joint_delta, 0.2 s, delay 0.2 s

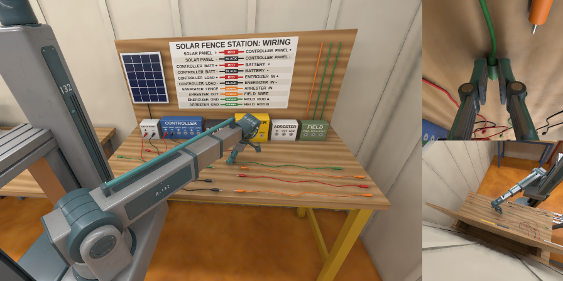R joints -54 88 111 111 19 -100 -122, 369 554 24, -38 2 -93, -6 -100 0, 11. Torso joints 630. Base. Camera 401 -263 673, -13 83 -54, 99 12 -5

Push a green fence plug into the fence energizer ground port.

R517548505505524506657489
